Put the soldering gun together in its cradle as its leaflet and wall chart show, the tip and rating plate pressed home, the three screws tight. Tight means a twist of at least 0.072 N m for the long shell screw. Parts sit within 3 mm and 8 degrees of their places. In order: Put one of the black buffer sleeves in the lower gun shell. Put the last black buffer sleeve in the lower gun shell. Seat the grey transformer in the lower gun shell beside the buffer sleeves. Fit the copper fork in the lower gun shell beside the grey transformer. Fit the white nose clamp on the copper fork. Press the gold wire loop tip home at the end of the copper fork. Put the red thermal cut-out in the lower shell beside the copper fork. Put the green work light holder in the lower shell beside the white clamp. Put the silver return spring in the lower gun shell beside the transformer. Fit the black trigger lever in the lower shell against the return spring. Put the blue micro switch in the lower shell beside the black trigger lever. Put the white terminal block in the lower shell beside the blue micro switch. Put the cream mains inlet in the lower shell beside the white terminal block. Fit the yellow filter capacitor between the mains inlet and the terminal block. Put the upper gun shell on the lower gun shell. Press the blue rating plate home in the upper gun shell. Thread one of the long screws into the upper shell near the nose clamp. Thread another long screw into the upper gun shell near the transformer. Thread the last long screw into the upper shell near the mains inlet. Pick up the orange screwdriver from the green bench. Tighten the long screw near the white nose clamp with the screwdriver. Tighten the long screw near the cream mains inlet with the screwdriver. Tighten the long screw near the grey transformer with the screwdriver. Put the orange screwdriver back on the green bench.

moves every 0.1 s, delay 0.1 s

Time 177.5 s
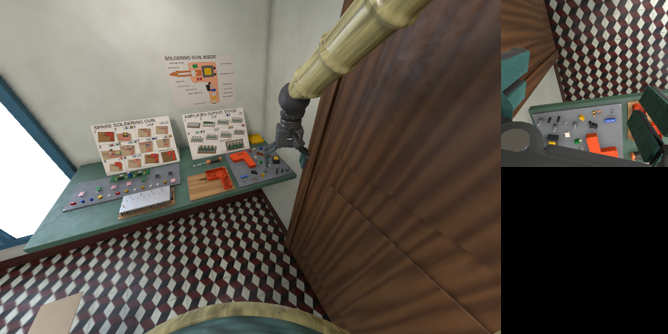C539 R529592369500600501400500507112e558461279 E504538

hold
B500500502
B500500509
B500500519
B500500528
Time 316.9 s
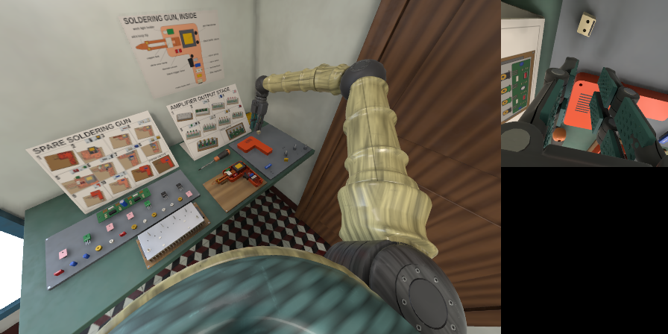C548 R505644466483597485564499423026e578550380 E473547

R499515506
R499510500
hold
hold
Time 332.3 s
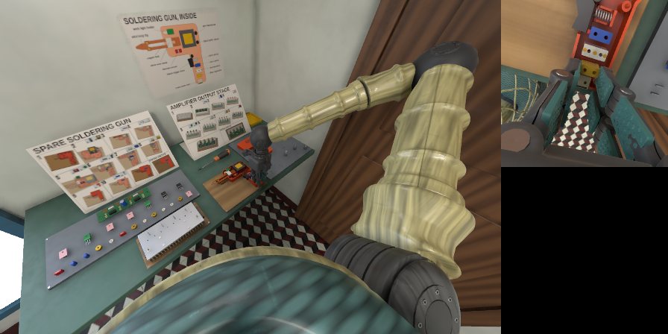C548 R507651369500600500575500567020e612535360 E473547

R500504499
hold
R500501500
hold
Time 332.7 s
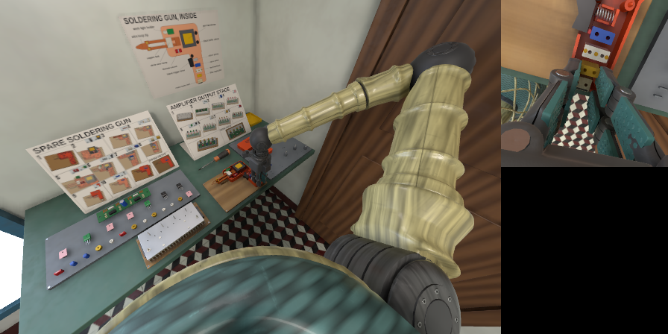C548 R508652369500600500575500567020e612536361 E473547

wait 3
R500500500500500500515
R500500500500500500505
hold
hold
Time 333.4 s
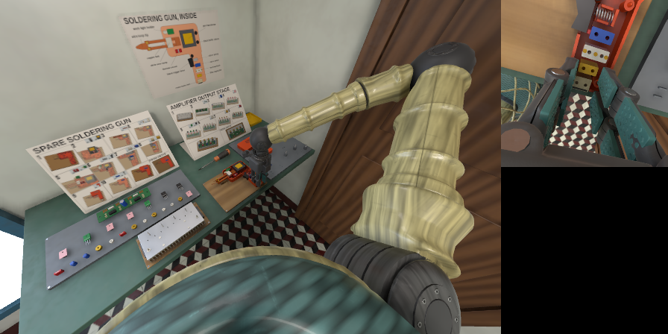C548 R508652369500600500575500567025e612536361 E473547

hold
hold
hold
R499492500
R499483502500501500540
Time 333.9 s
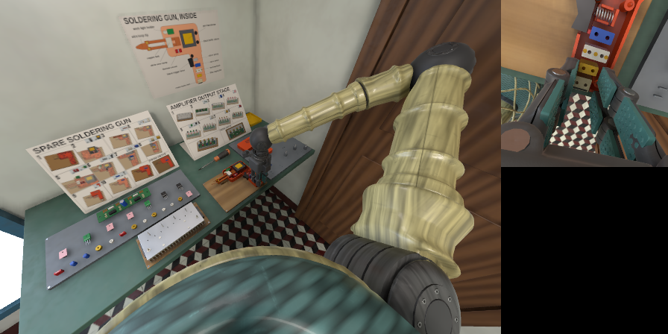C548 R508651369500600500575500567025e612535360 E473547

R498477511500508500540e504495495
R495476522500516500540e501494497
R492484537500524500540e491492503
R490494547500530500527e481494509
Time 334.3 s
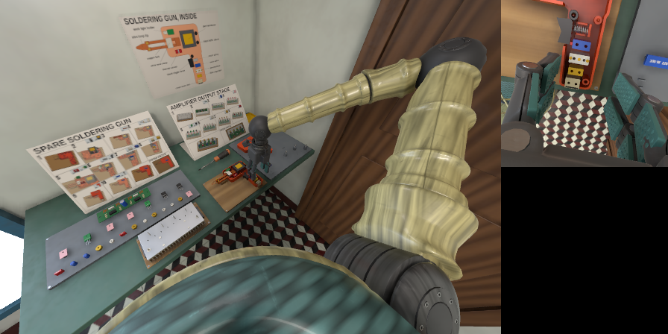C548 R506642379499600500588500548077e612532359 E473547

R488499552500532500500e477495512
R488499553500533500500e474496513
R489499553501533500500e473496513
R489499554501533500500e472498513
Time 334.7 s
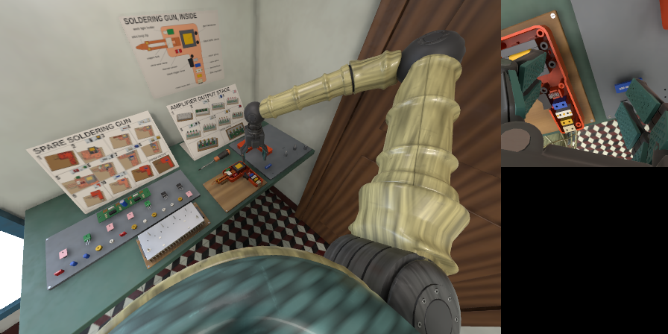C548 R501642402500600500600500500088e601530365 E473547

R489500554501533500500e471500514
R489500555501534500500e469501514
R489502555501533500500e468503514
R490505552501531500500e468506514
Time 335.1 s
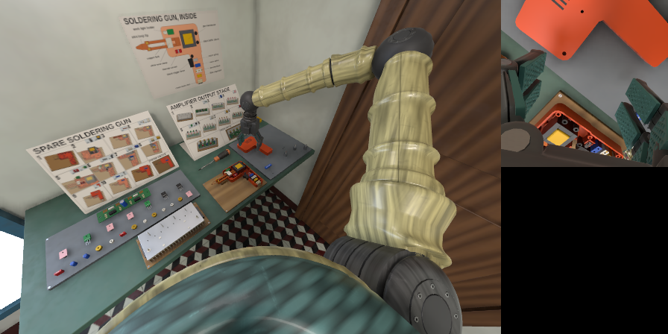C548 R496642427500600499587500451088e588531371 E473547

R492512541501524500500e473509513
R495519527501516500500
R498519513501508500500
R499515503
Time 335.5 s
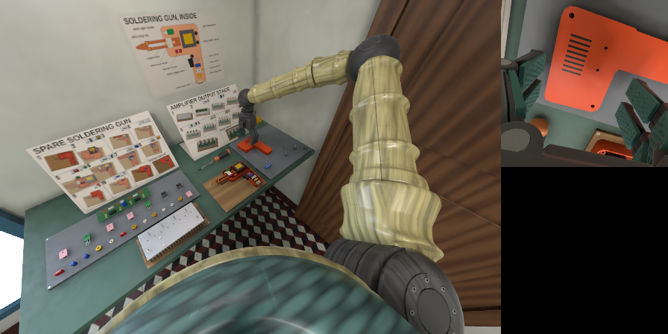C548 R494649440500600499571499429088e578535375 E473547

R500508499
hold
hold
hold
hold
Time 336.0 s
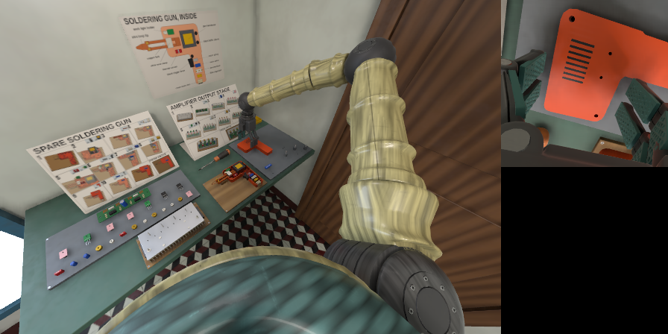C548 R494651440500600500571500429088e578536376 E473547

R496503497
R493507495501499500500
R494509495
R497509497
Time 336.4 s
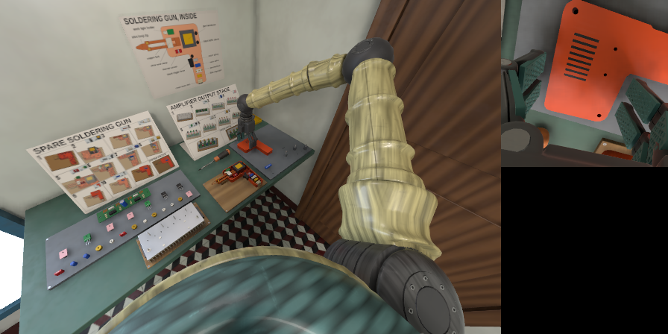C548 R492654438500600500571500430088e576536376 E473547

R499509498
R499508499
R499504500
hold
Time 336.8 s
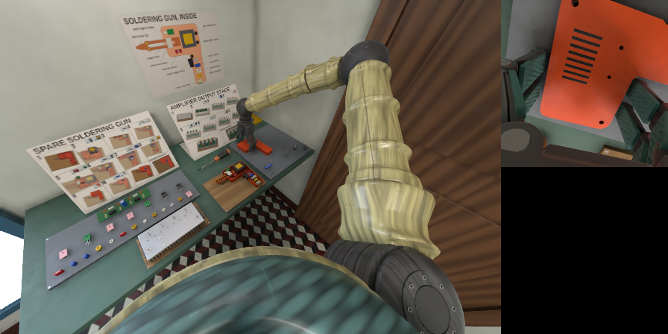C548 R491657438500600500571500430088e575538377 E473547

hold
R500499499500500500481
hold
hold
hold
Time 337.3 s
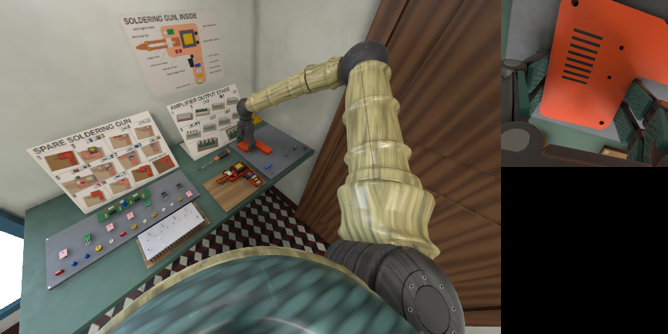C548 R491657438500600500571500430078e575538377 E473547

hold
hold
R500489500e505498498
R499477498
R496467488
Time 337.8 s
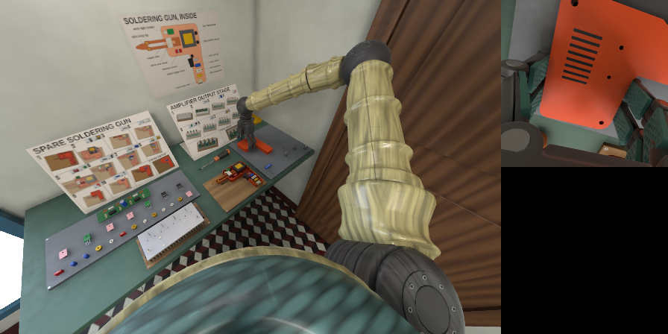C548 R491652438499600501571501430077e577536376 E473547

R492464474500501500500
R488474460499502500500e508478489
R485488448499502499500e504483492
R483497443499502499500e499484493
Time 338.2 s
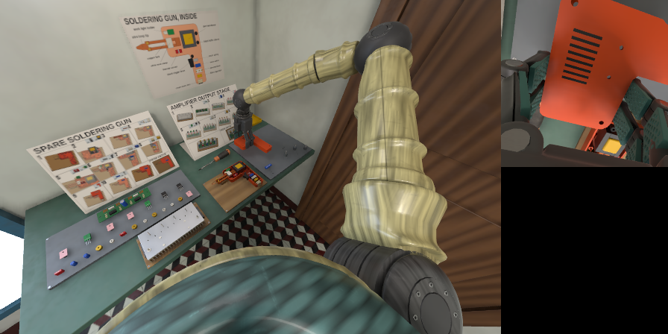C548 R487642422499600501570501428077e580527372 E473547

R482499442499502500500e495484494
R482500441499502500500e493485495
R482500443499502500500e489486496
R485505450499502500500e487490498
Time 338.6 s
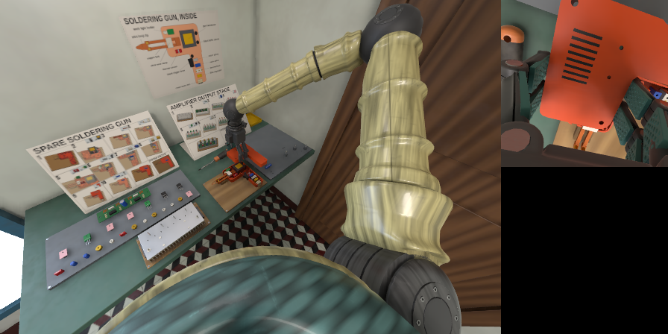C548 R479641397500600500567501426077e577519369 E473547

R488509460499502500500e486494501
R493513476
R497515491
R500510499
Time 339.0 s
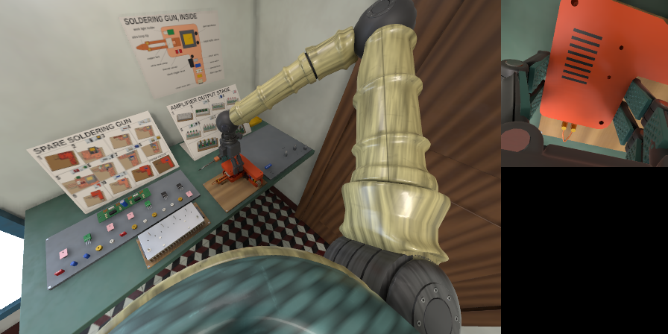C548 R476647385500600500566500425077e572518370 E473547

hold
hold
hold
hold
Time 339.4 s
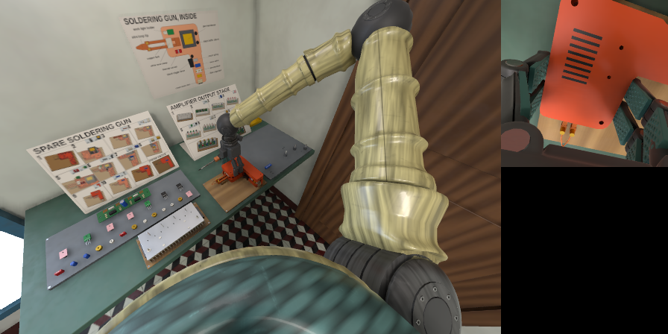C548 R476648385499600500566500425077e572519370 E473547

hold
hold
R499500499
hold
R499502499
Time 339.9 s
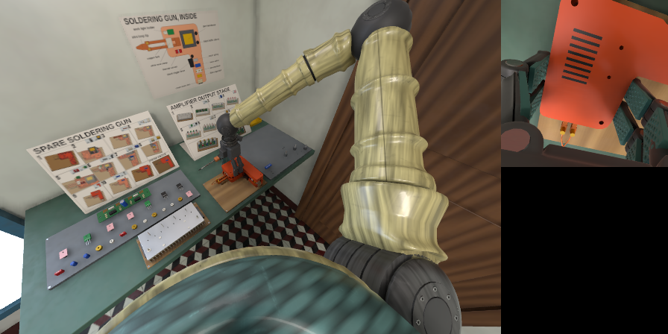C548 R476648385499600500566500425077e571519370 E473547

R500504499
R500506499
R500507499
R500508500
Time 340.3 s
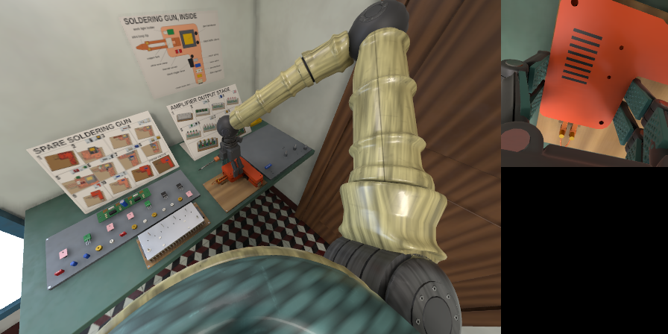C548 R476650385500600500566500425078e570519371 E473547

R500507500500499500500
R500506500
hold
hold
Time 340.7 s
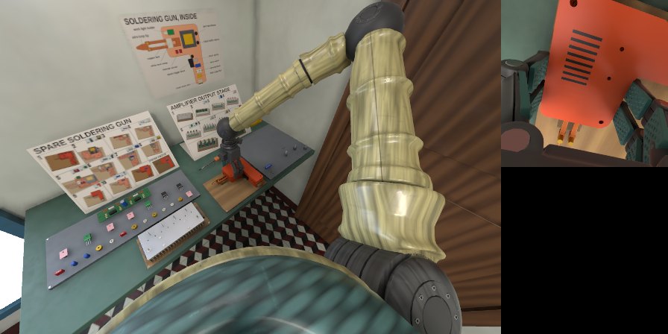C548 R476652385500600500566500425078e569520372 E473547

hold
R500504500500500500514
R500504500500500500505
R499502500
hold
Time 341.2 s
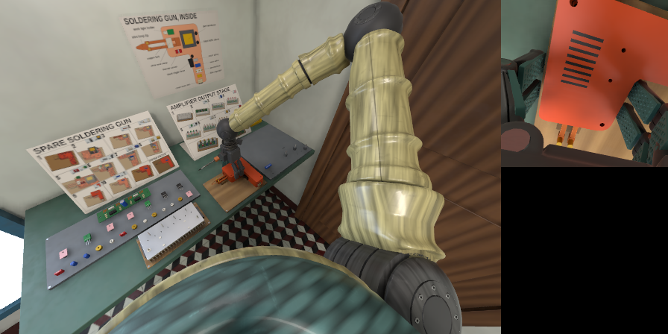C548 R476653385500600500566499425086e569520371 E473547

hold
hold
hold
hold
R500490499e507497497
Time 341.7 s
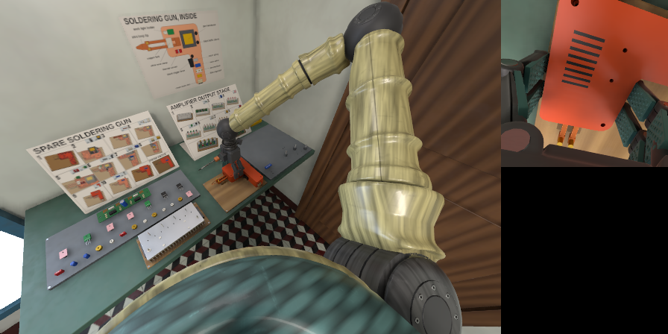C548 R476653385500600500566500425083e569520372 E473547

R502480500500498500469e513494494
R511473501500490500500e525493491
R522473501500480500500e537498489
R534483502500470500500
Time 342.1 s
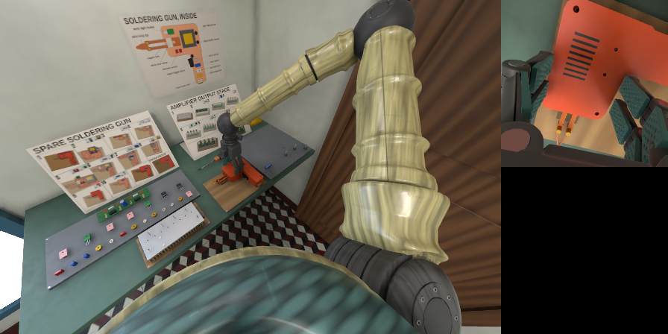C548 R479644385500600500574500433055e580518368 E473547

R541494503500464500500
R543499504500461500500e550517487
R543500505500461499500e549520486
R544500505500460499500e547521484
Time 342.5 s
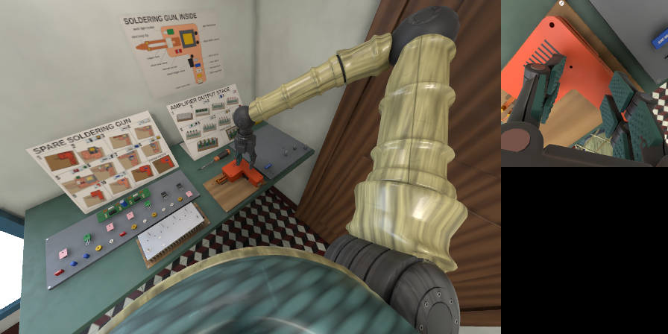C548 R497640387499600500598501482052e602525362 E473547

R543501506499460499500e547521482
R543501508500461499500
R542504508500463499500
R534511506500468499500
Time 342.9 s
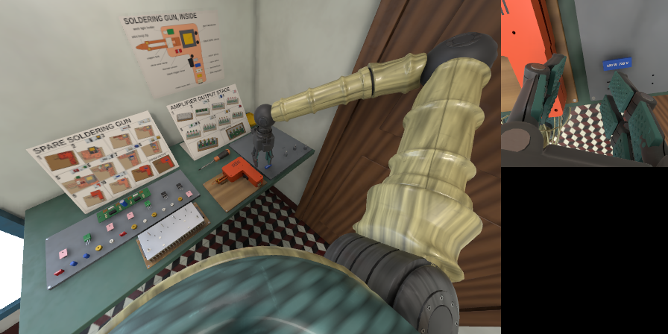C548 R516641390499600500591501541052e622534353 E473547

R525518505500476499500e520520492
R513520504500487499500
R504517501
R499509500
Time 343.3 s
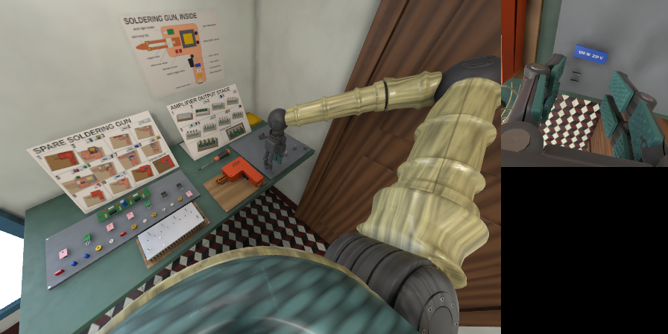C548 R525649392500600499575501566052e626540352 E473547

hold
R500499499
hold
hold
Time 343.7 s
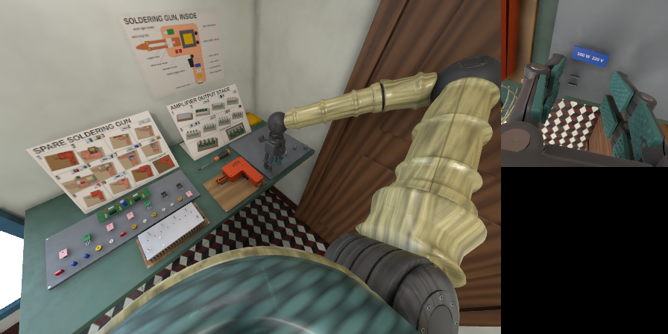C548 R525650392500600500576500565052e626540352 E473547

hold
R496503502500499500500
R493506505
R493508505
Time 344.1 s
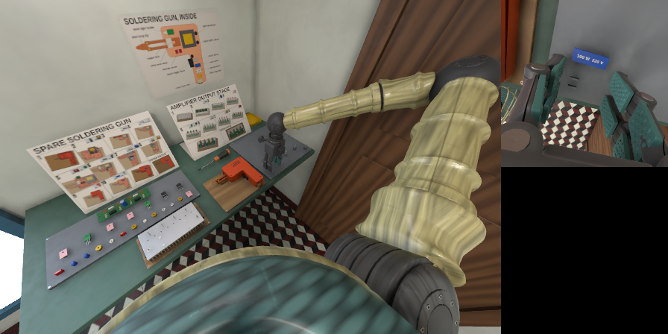C548 R524651393500600500575500566052e624540354 E473547

R496508503
R499508500
R500508500
hold
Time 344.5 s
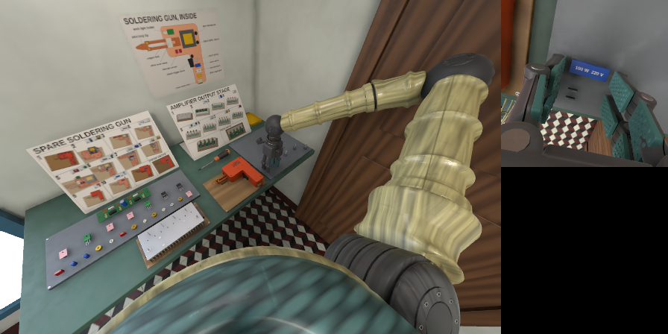C548 R523655394500600499575500566052e621540356 E473547

R499501500
R500499499500500500481
hold
hold
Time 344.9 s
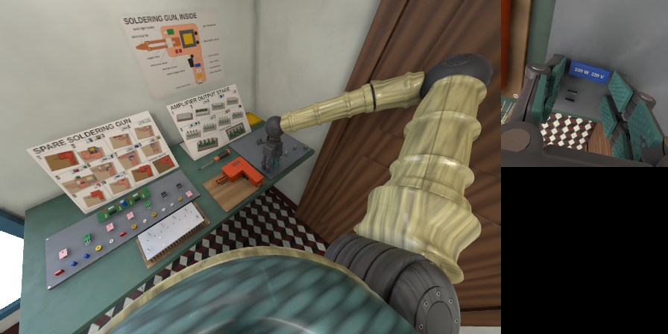C548 R523656394500600499575500566041e621540356 E473547

R499500500
hold
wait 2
R500490499
R498480499e506497494
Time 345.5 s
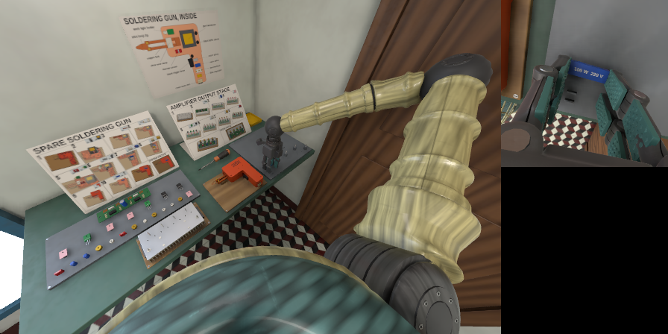C548 R523655394500600499575500566041e622540355 E473547

R492468498e502492495
R483463495e493484499
R467472491e476478509
R452486488e458477520
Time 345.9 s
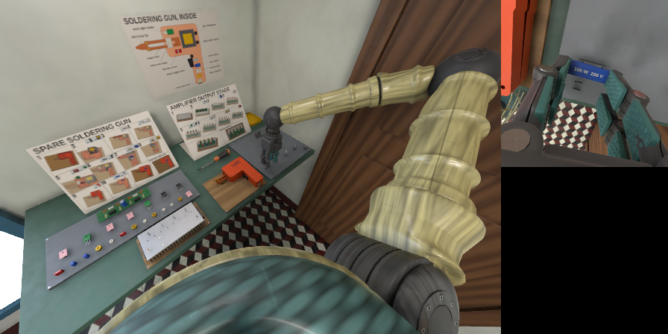C548 R518642393500600500575500566041e618534355 E473547

R446495487e450479524
R447500486500499500500e450485523
R455505487
R464508490
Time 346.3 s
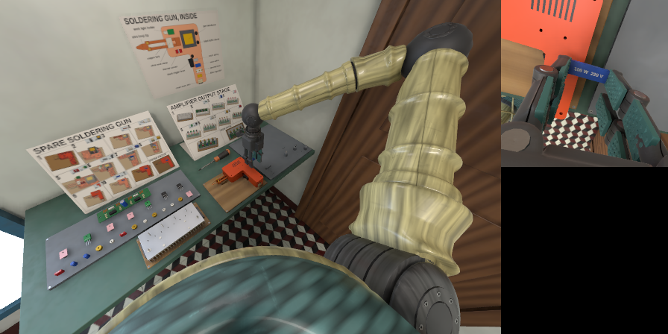C548 R495640387501600500574499567041e596526365 E473547

R479511495
R493512498
R500507500
R500502500
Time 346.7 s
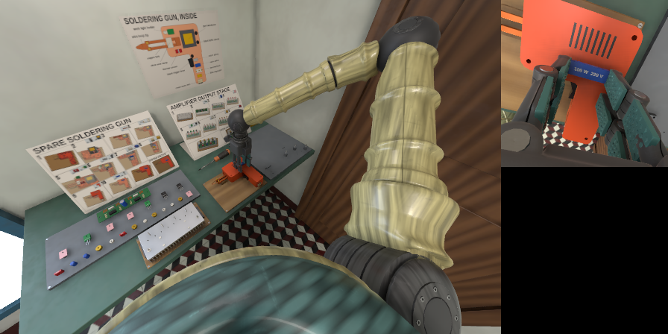C548 R488644385501600500575500567041e590526368 E473547

hold
hold
hold
hold
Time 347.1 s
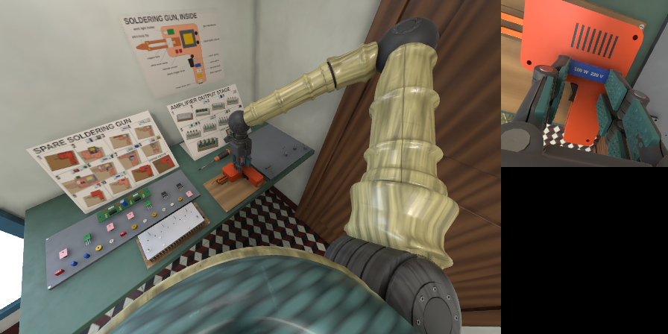C548 R488645385500600500575500567041e590526368 E473547

hold
R501500500
R501500501
R501502501
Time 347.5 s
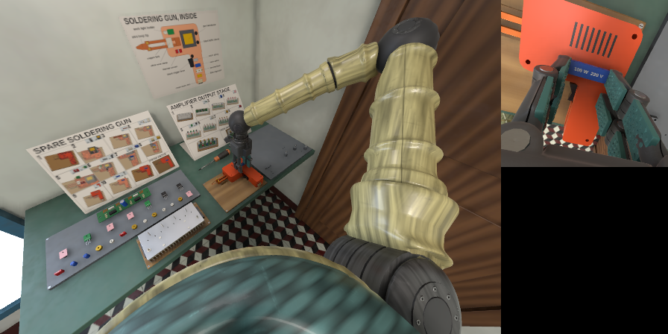C548 R488645385500600500575500567041e590526368 E473547

R500504500
R500506500
R500506500
R500505500
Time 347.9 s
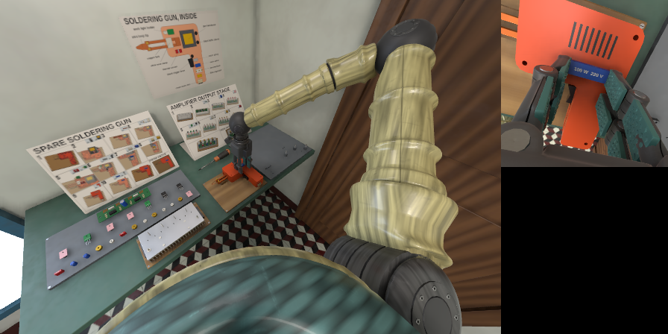C548 R488647385500600500574500567041e589527369 E473547

R500503500
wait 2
R500502500
R500500500
R500499500
R500498500
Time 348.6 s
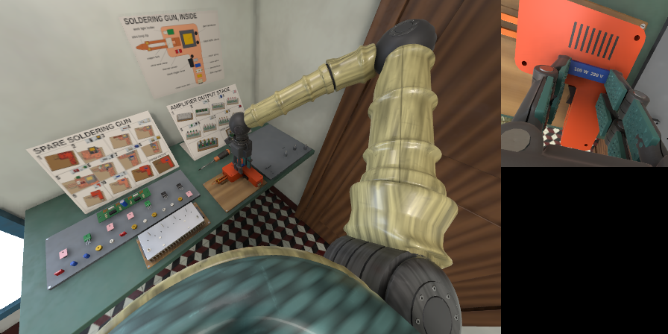C548 R488647385500600500574500567041e589527368 E473547

hold
R500498500
Re503503500
hold
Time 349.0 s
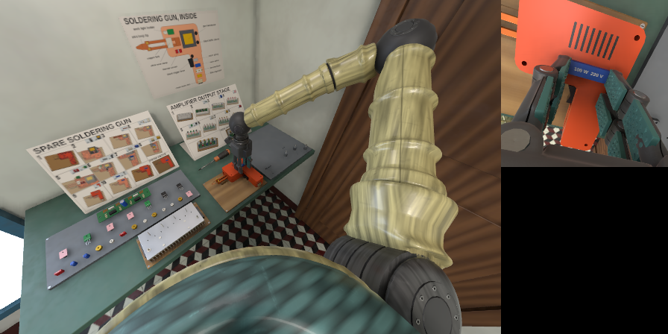C548 R488646385500600499574500567041e590527368 E473547

hold
hold
R500501500
R500502500500500500515
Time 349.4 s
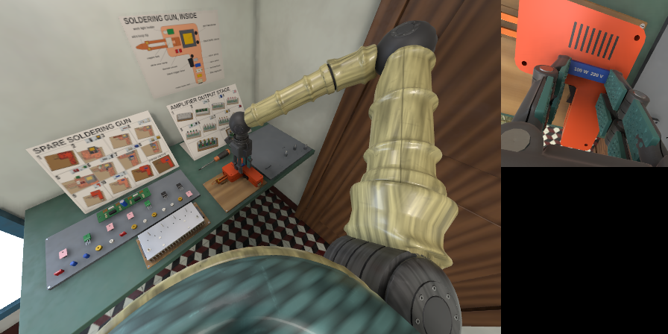C548 R488646385500600500574500567041e590527369 E473547

R500501500500500500506
hold
hold
hold
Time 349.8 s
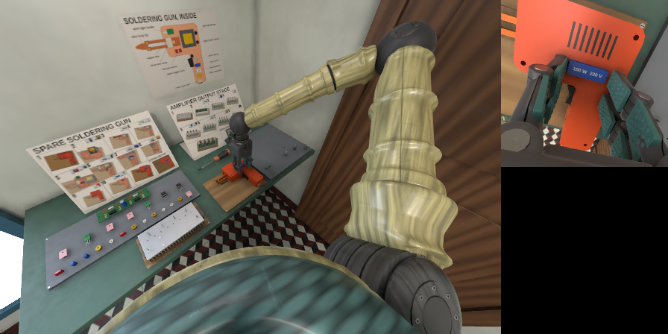C548 R488647385500600499574500567047e590528369 E473547

hold
hold
R500491500
R502483501500500500472
R516482507500502499500
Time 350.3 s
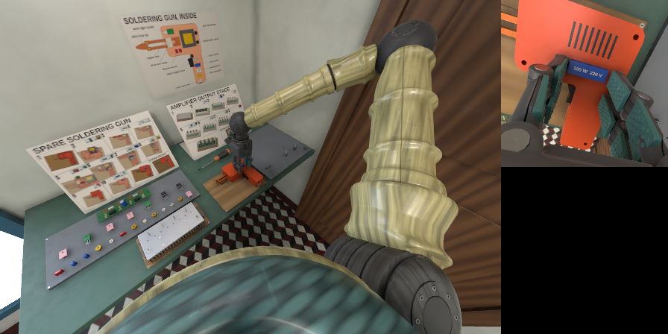C548 R489644385500600500574500567047e592526367 E473547

R533486514499504498500e531503487
R545492519497506498500e540510485
R550498522497506498500e540513484
R551500523497506498500e538514483
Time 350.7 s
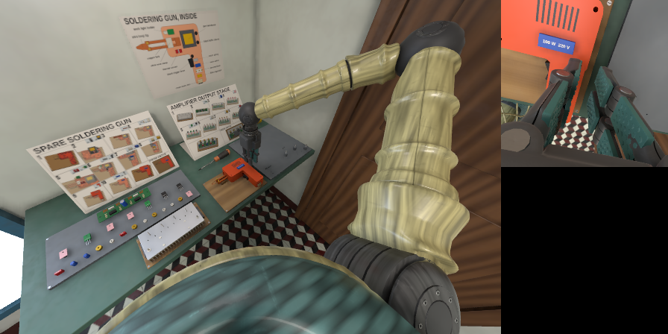C548 R504639392502600497579501562019e607529361 E473547

R550499523498507497500e535514483
R551499522498507497500e532514483
R552500523497506497500e530514483
R551500523497506497500e526515485
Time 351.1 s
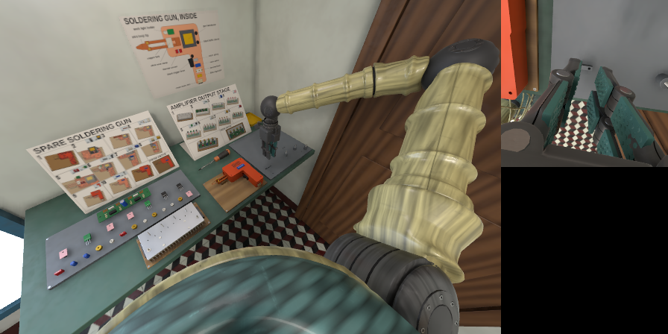C548 R526639402504600493584501554019e623536353 E473547

R549500523497506497500e524515486
R543504519498505498500
R535507516499504498500
R520510510499503498500
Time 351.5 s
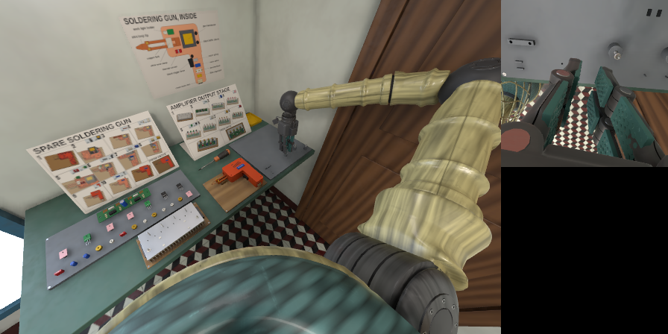C548 R546640411505599488589501546019e632542348 E473547

R507512503
R500508500
hold
hold
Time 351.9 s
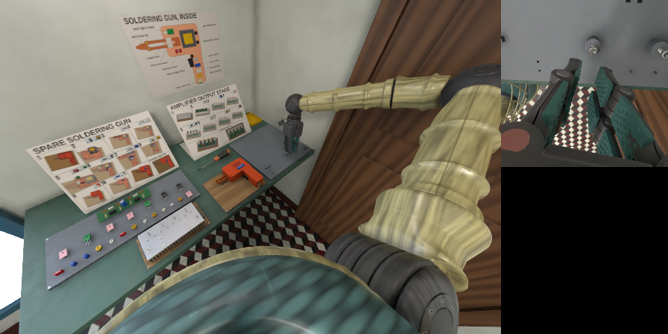C548 R550644413506599487589500545019e631543348 E473547

hold
hold
R498503504
R496507507
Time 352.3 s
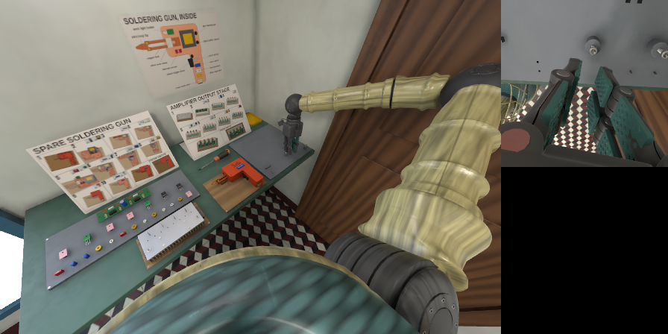C548 R550645414506599487589500545019e631543349 E473547

R496509507
R497509504
R499508501
R500507499
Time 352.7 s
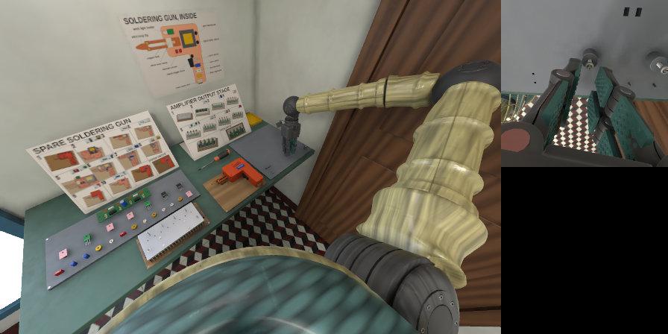C548 R549649416507599487589500545019e628542352 E473547

R499504500
R499501500
hold
R500499499500500500487
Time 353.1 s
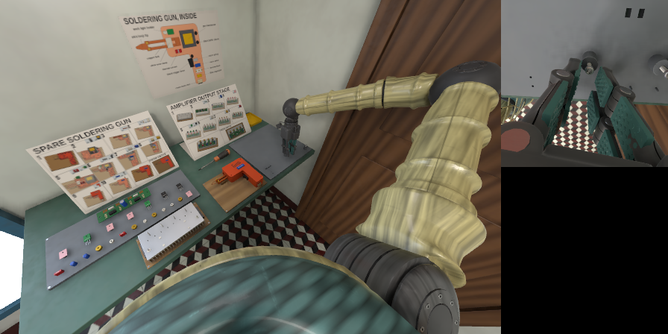C548 R549650416506599487589500545019e627543352 E473547

hold
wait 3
R499499500500500500497
R499499500500500500504
hold
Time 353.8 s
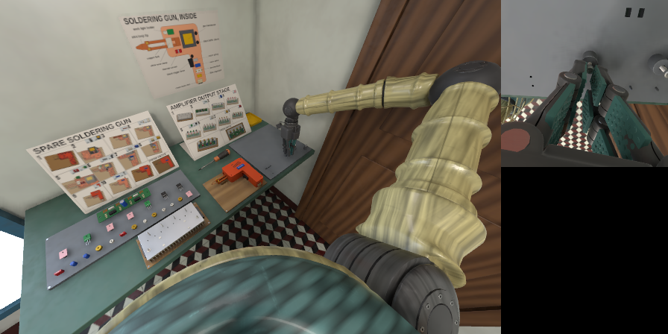C548 R549650416506599487589500545008e627543352 E473547

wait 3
R500491499
R500481499e506498494
R499471499e506496493
R496466497500499499500e504491493
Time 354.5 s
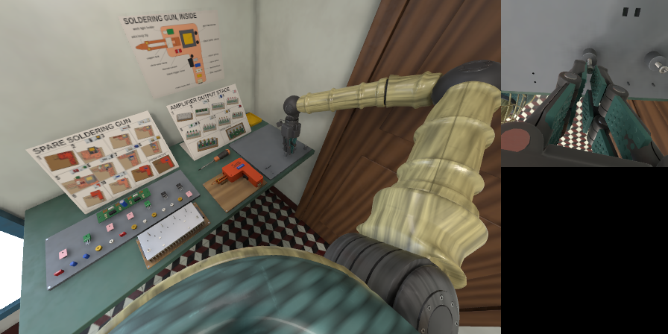C548 R549645416506599487589500545008e629542350 E473547

R481466488500494499500e496486498
R465472479500489500500e488483504
R455484473499485500500e479482511
R451494471499483500500e473482515
